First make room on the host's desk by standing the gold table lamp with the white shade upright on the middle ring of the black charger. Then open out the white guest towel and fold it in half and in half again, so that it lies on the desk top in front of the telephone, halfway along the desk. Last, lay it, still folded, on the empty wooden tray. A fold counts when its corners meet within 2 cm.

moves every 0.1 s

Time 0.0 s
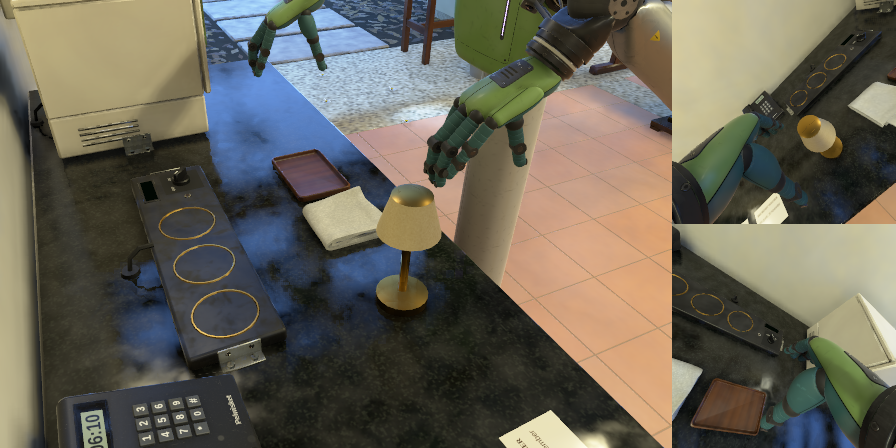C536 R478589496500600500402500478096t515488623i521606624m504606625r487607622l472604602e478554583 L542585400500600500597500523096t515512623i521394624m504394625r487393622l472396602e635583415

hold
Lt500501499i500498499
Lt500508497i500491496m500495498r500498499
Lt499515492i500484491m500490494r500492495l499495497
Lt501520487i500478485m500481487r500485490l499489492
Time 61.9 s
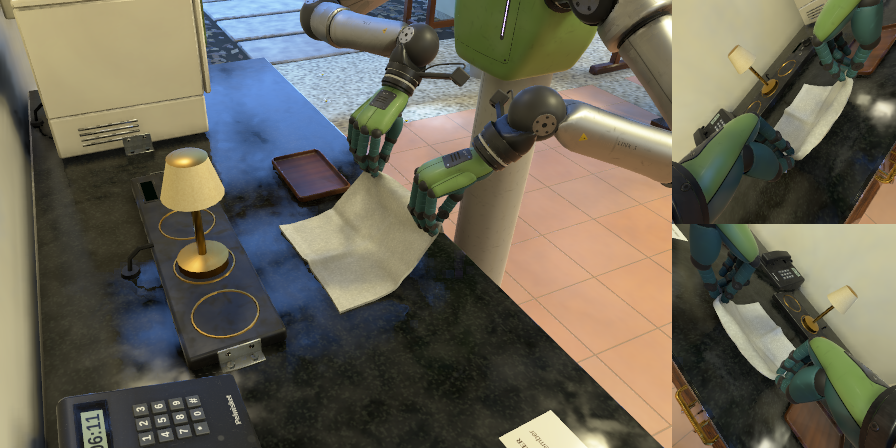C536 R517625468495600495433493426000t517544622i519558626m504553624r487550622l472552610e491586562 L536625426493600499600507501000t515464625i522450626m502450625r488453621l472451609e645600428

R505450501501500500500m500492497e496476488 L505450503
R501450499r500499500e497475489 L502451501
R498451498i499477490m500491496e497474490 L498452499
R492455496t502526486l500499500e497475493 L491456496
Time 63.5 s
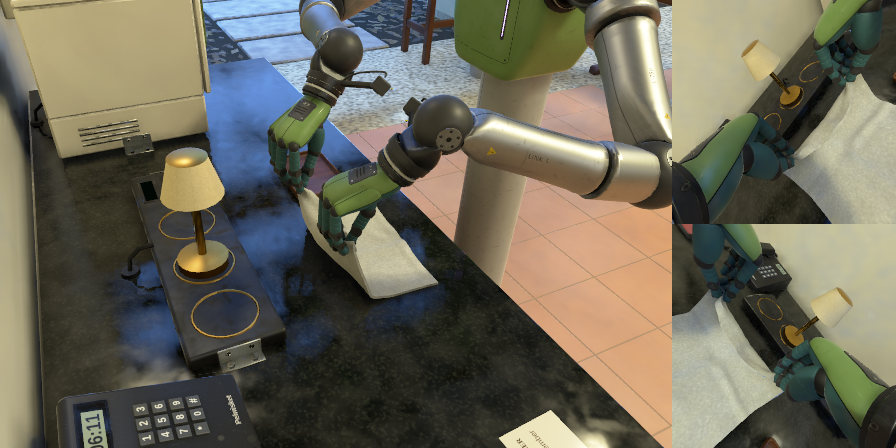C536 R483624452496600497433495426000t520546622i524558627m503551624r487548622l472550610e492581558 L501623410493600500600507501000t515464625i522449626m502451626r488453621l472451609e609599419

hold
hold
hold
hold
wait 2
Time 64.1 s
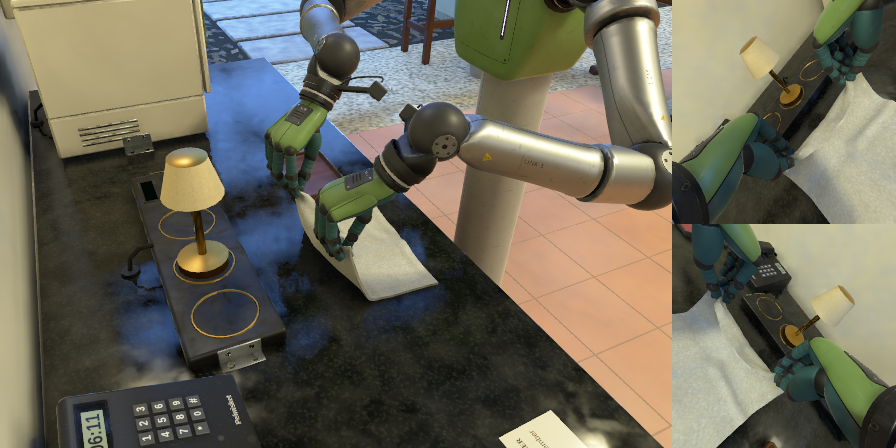C536 R482624452496600496433494426000t520546622i524558627m503551624r487548622l472550610e492582558 L501624410493600500600507501000t515464625i522449626m502451626r488453621l472451609e609600420

hold
hold
hold
hold
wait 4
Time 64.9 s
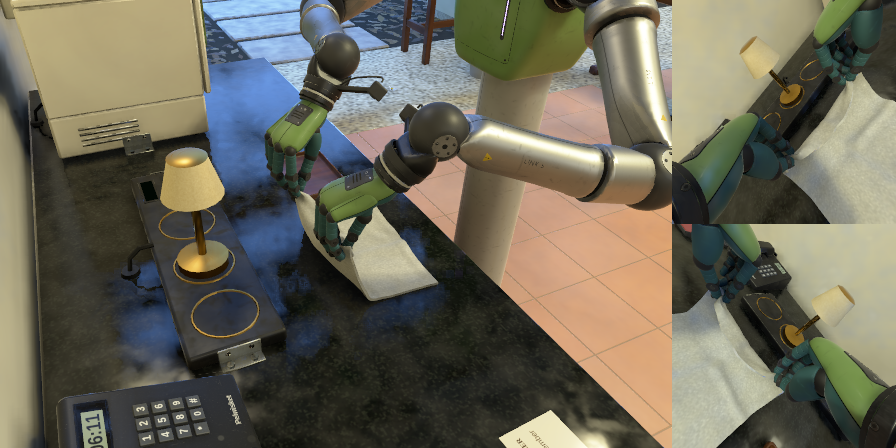C536 R482624452496600496433494426000t520546622i524558627m503551624r487548622l472550610e492582558 L501624410493600500600507501000t515464625i522449626m502451626r488453621l472451609e609600420

hold
hold
hold
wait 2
R510502503500501500500 L510502502500501500500
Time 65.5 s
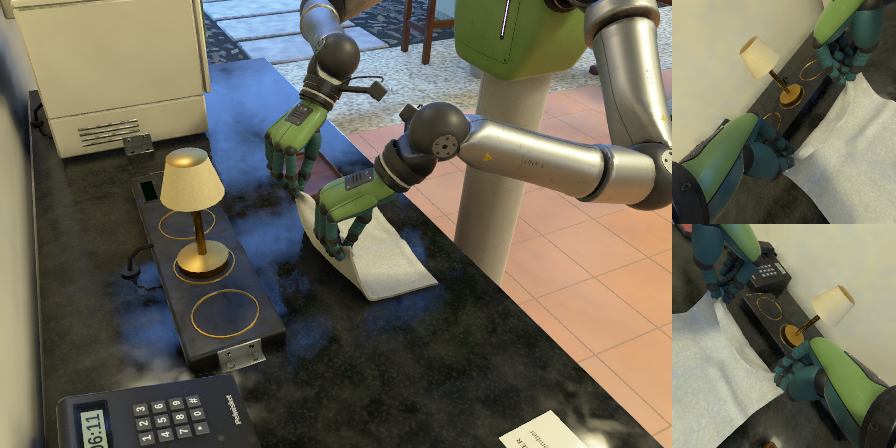C536 R482624452496600496433494426000t520546622i524558627m503551624r487548622l472550610e492582558 L501624410493600500600507501000t515464625i522449626m502451626r488453621l472451609e609600420

R522504507500502500500 L521504506500503500500
R534507512500504500500 L532507509500504500500
R541510516500504500500e503512504 L539510513501504500500
R545513517500503500500e504512504 L543513515
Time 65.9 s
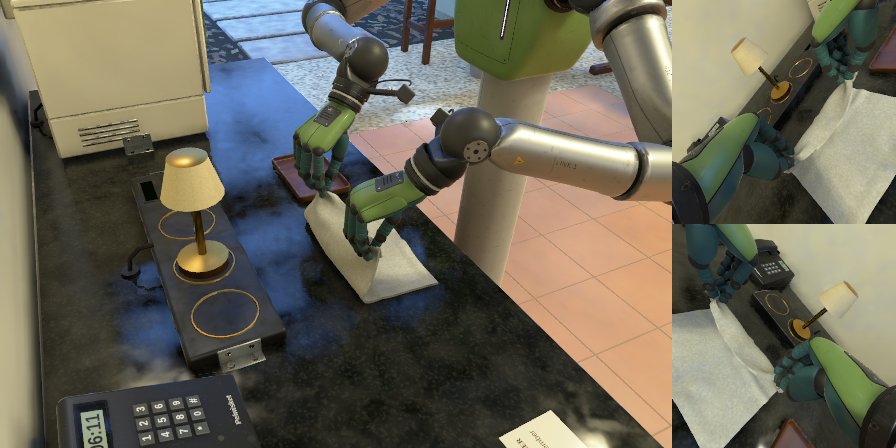C536 R496627457495600496430494429000t520546622i524558627m503551624r487548622l472550610e493586560 L514627414493600500600507496000t515464625i522449626m502451626r488453621l472451609e623597419

R544514518 L543515516
R543516518 L542516518
R537516516 L537516517e539483506
R524517510 L524517511500501499500
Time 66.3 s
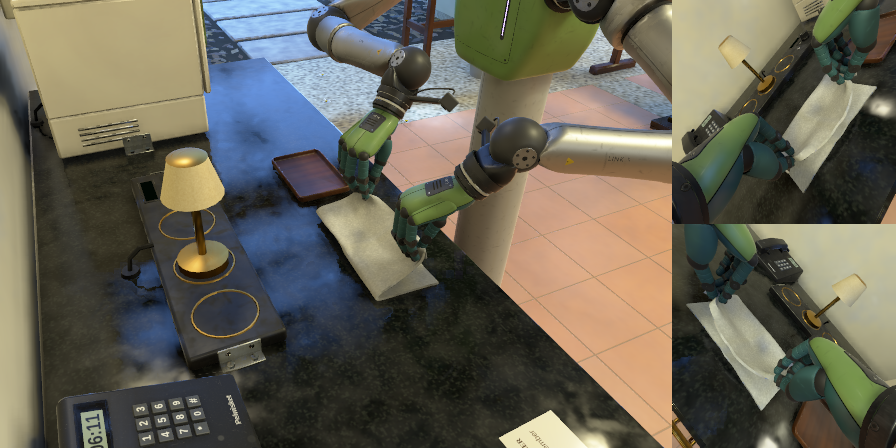C536 R514634464495600496429493430000t520546622i524558627m503551624r487548622l472550610e496593561 L531634421492600500600508496000t515463625i522449626m502451626r488453621l472451609e643589421

R510519504 L511518504
R501519500 L501519500
R497517499 L497518499
R497511499e500501501 L497511499
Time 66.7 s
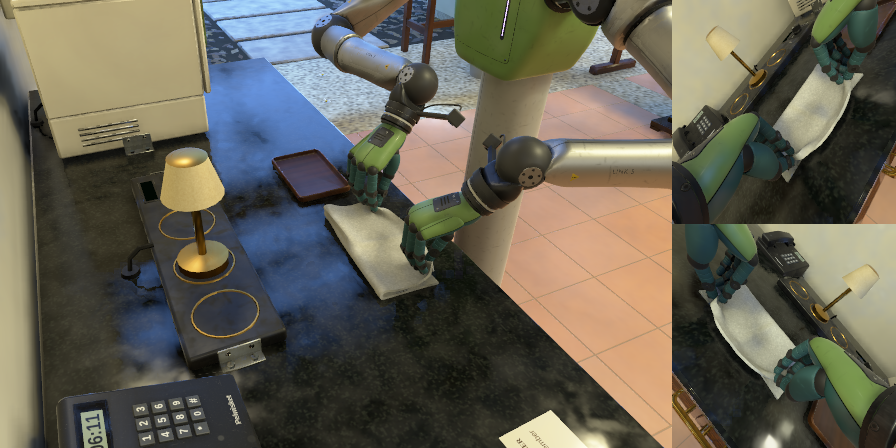C536 R516641465495600496429494430000t520546622i524558627m503551624r487548622l472550610e498597562 L534641422493600500600507495000t515463625i522449626m502451626r488453621l472451609e645591423

hold
hold
hold
R497497500 L497498498
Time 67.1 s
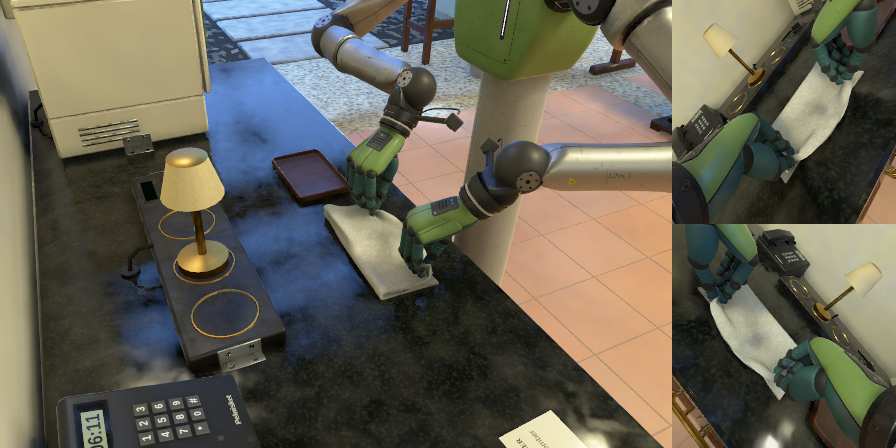C536 R516643465495600496429494430000t520546622i524558627m503551624r487548622l472550610e497597562 L533643422493600500600507495000t515463625i522449626m502451626r488453621l472451609e645592423

R496495499 L495495497
R496499498 L495499497
R497504498 L496504498
L497504499
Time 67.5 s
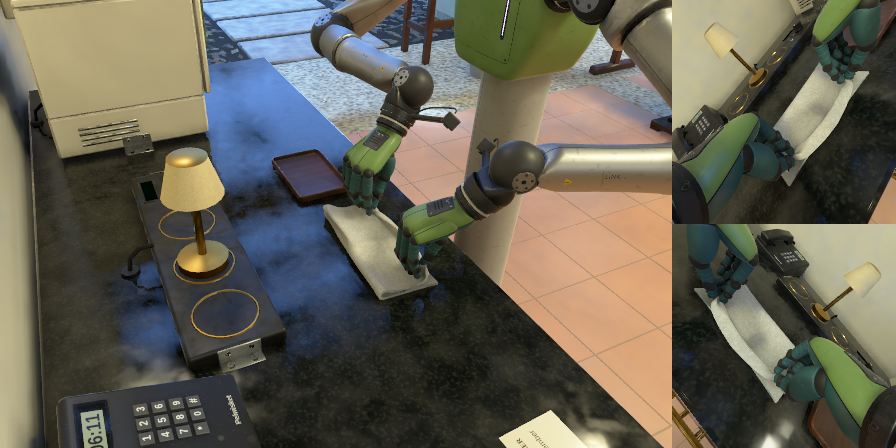C536 R514642464495600496429494430000t520546622i524558627m503551624r487548622l472550610e497597562 L532642421494600501600506495000t515463625i522449626m502451626r488453621l472451609e643593422

hold
R500500500
hold
Ri495478491 Lt504465483i497521490
Rt498515493i496485494m501500499r500505501l499505500 Lt503475489i498513494m502504496r500496500l499495501
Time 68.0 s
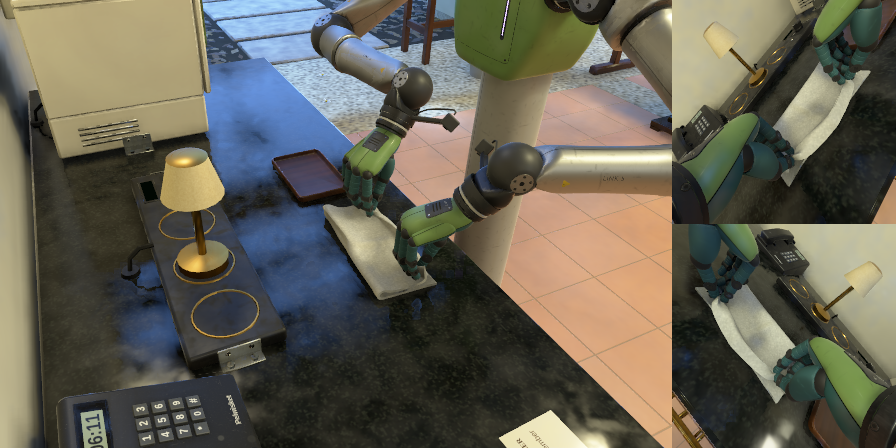C536 R514643464495600496429494430000t521547622i527558627m503550624r487548622l472550610e497597562 L531643421493600500600507495000t515464625i522449626m502451626r488453621l472451609e642594423

Rt496494500i495499498m501511501r500510500l498513501 Lt501496497i499494500m502491499r498487501l498487501
Rt494480502i495510499m501514501r499522502l500518500 Lt500510499i499484499m501482500r499476502l500481500
Rt495475503i498511499m501514501r500516500 Lt500514500i499483500m501482500r500485500l500485500
Rt497479503i499511500m500512501r501510499 Lt500516501i499484499m502486500r501492499l501493499
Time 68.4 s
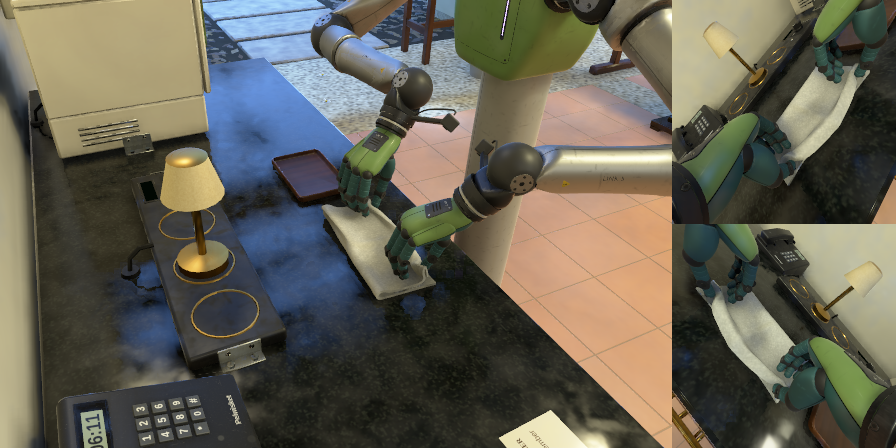C536 R514643464495600496429494430018t515531623i522565625m504563624r487567623l472567610e497597562 L531643421493600500600507495019t515470624i521436625m503435625r487434623l472433610e642594423

Rt499492501i499504500m500507501r501503498l501505499 Lt500507501i500494500m501495500r501496499l501495499
Rt500499500 Lt500501500
hold
Rl500501500 Li500501500
R500498500 L500498500
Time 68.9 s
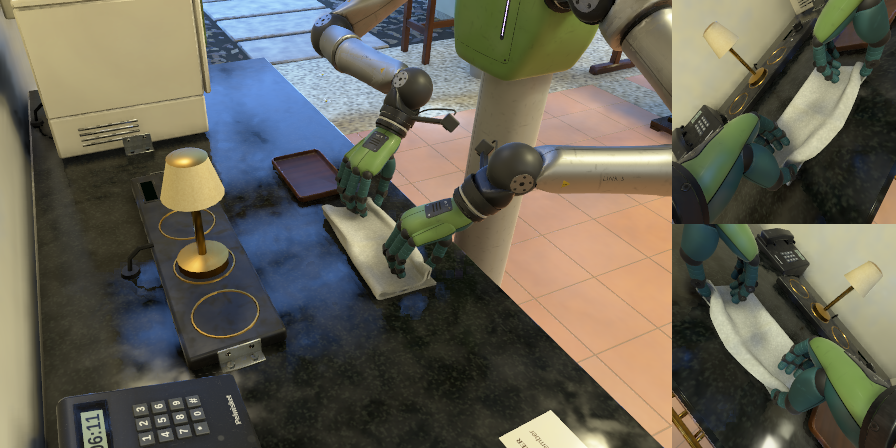C536 R514643464495600496429494430031t515523624i521569625m504570625r488569621l473571609e497597562 L531643421493600500600507495031t515476624i521430625m504430625r488430622l473428609e642594423

R500488500 L500488500
R499476500 L500477500
R497465504e491483499 L500470498500501500500
R495460511e487480505 L500469495500504500500
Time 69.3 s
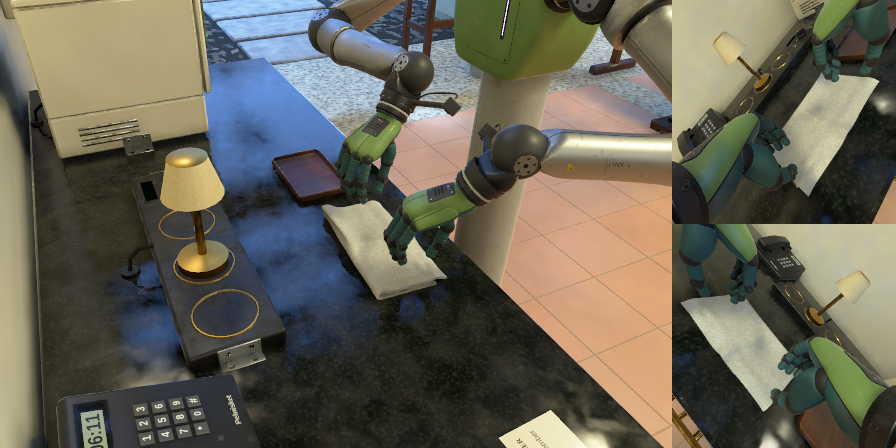C536 R514633465495600496429494430031t515524624i521569625m504570625r488569621l472572609e495593562 L531634421493600501600507495031t515476624i521430625m504430625r488430622l473428609e642589420

R487469525501499500500 L500480495500509500500
R480482538501499499500 L499491494500514500500
R476489545501499499500 L499499493500516500500
R476490546501499499500e483492549 L498500492500516500500
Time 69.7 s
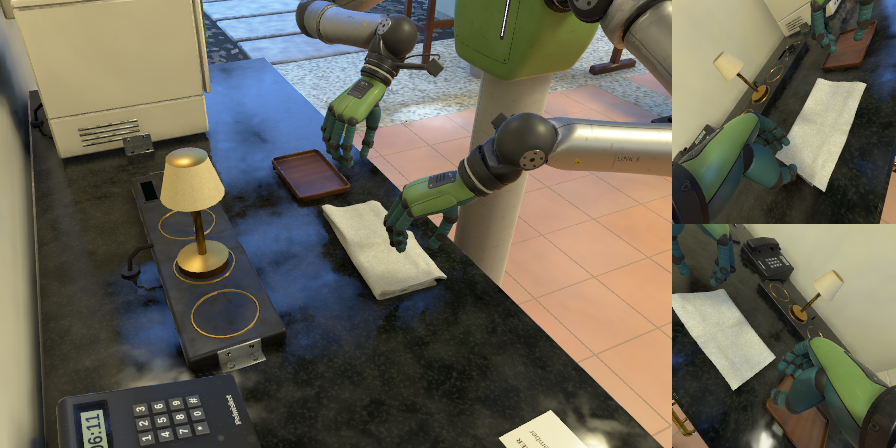C536 R506623479496600497430495429031t515524624i521569625m504570625r488569621l472572609e488589576 L531628418493600501597507477031t515476624i521430625m504430625r488430622l473428609e640586418

R476490546501499499500e486489550 L499501492500516500500
R477490544501499499500e490489550 L499501491500516500500
R477490545501499499500 L499501491500516500500
R476491545502499499500 L498501491500516500500
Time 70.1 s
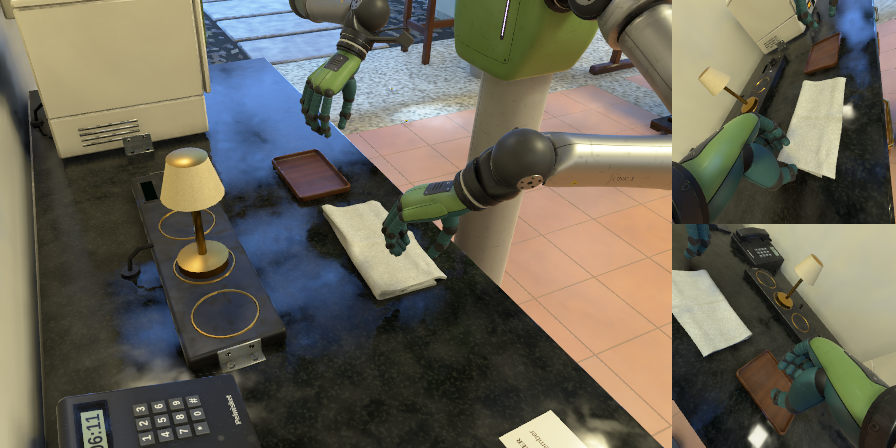C536 R496619499497600497431496428031t515524624i521569625m504570625r488569621l472572609e483584598 L530629414494600503588507454031t515476624i521430625m504430625r488430622l473428609e635589417

R477491545502499499500 L499502492500516500500
R477490545501499499500 L499502491500516500500
R476490545501499499500e508482555 L499501491500516500500
R477490544501499499500e511480552 L498501492500516500500
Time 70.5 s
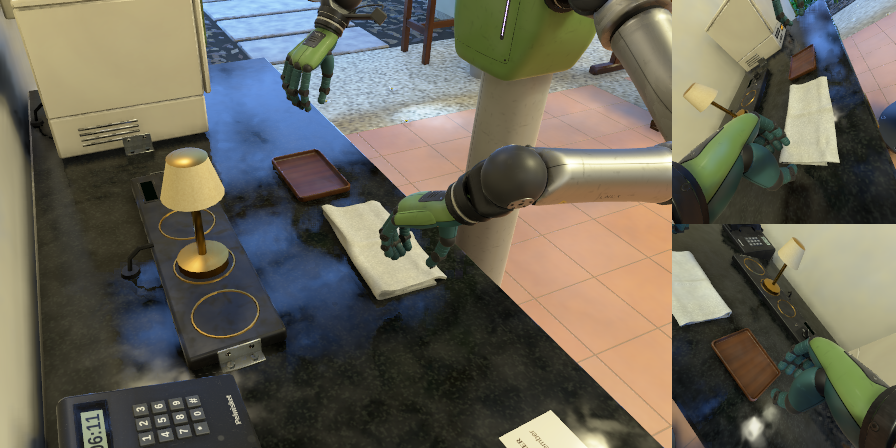C536 R486614519498600499432498427031t515524624i521569625m504570625r488569621l472572609e485578622 L530630411494600505575508434031t515476624i521430625m504430625r488430622l473428609e626592417

R476489545501499499500 L498501491499516500500
R477490545 L499501491499516499500
R477491544501499499500 L499501492500516499500
R477490544 L499501492500516500500
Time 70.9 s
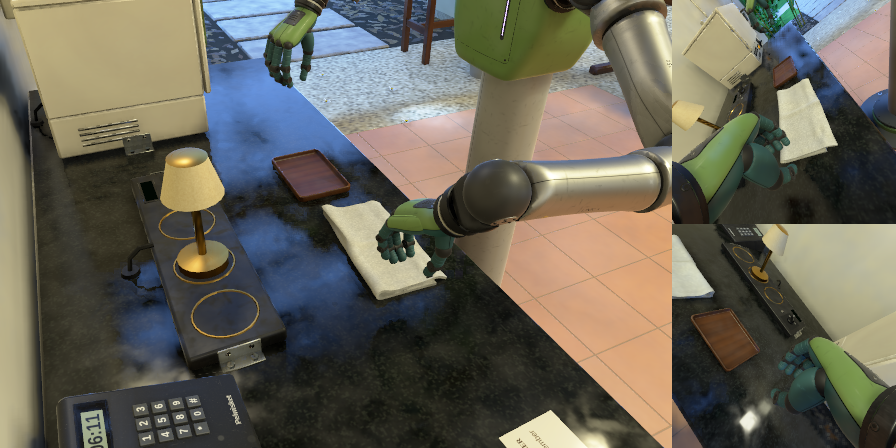C536 R477610537499600500433499426031t515524624i521569625m504570625r488569621l472572609e493570643 L529630408496600506558507419031t515476624i521430625m504430625r488430622l473428609e617593416

R477490542501499500500 L498501492500515500500
R479492539501499500500 L499501492500514500500
R485494527 L499501494500510500500
R491496517500499499500 L499501496499506500500
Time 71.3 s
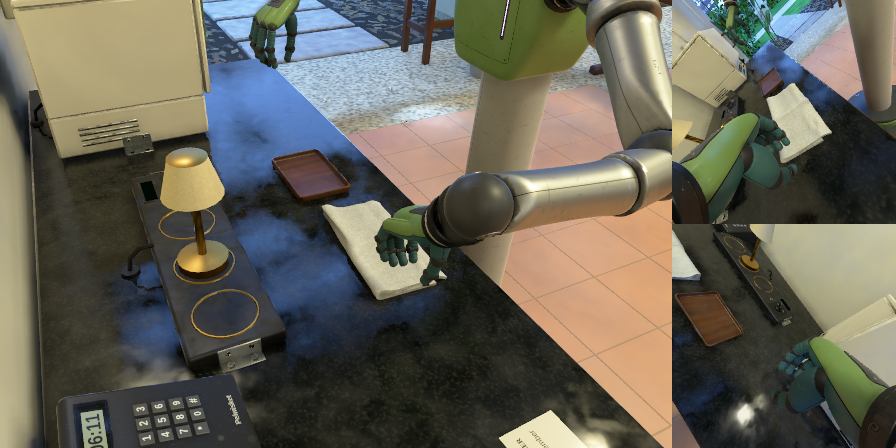C536 R467606555500600501434500425031t515524624i521569625m504570625r488569621l472572609e503565657 L529630404497600507538508408031t515476624i521430625m504430625r488430622l473428609e608593416

R496498508
L500500500
hold
hold
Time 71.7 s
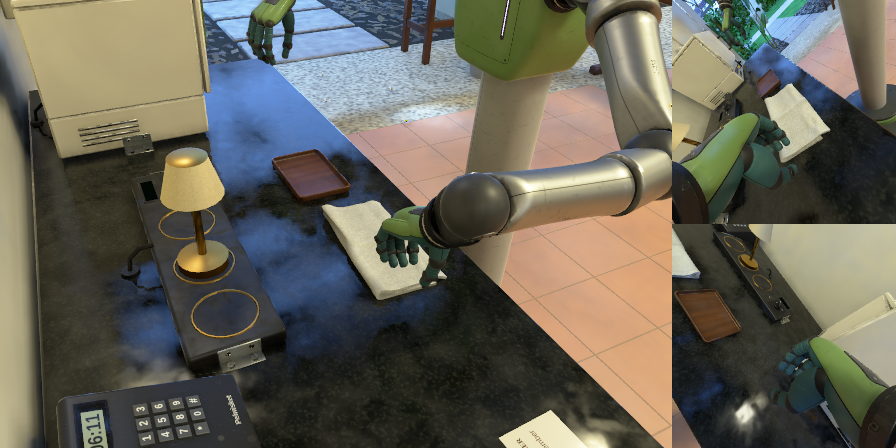C536 R466606558500600501435501424031t515524624i521569625m504570625r488569621l472572609e504564658 L529630404497600507536507407031t515476624i521430625m504430625r488430622l473428609e607593416

L505504508499497502500
L511508517498494504500
L518513526498492507500
L521515532497490510500e562486502
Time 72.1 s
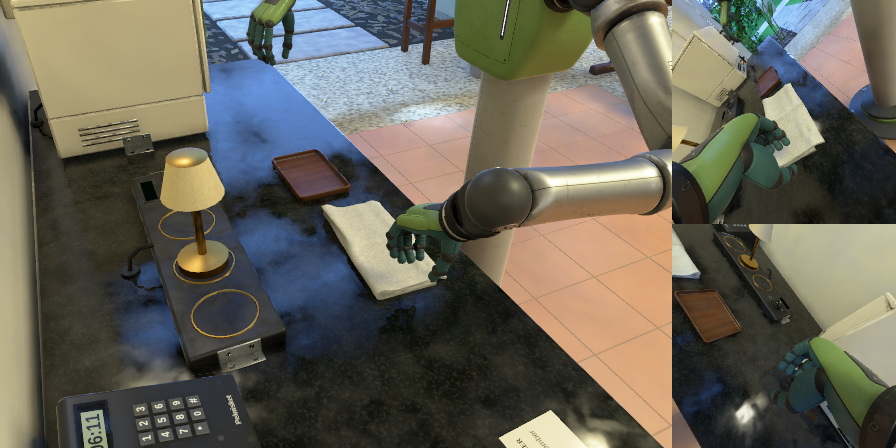C536 R466606557500600501435501424031t515524624i521569625m504570625r488569621l472572609e504564658 L534635412489599503544507411031t515476624i521430625m504430625r488430622l473428609e620594417

L519515531498491509500e555483503
L515514524499494506500e538490506
L510516516500497504500
L507516509
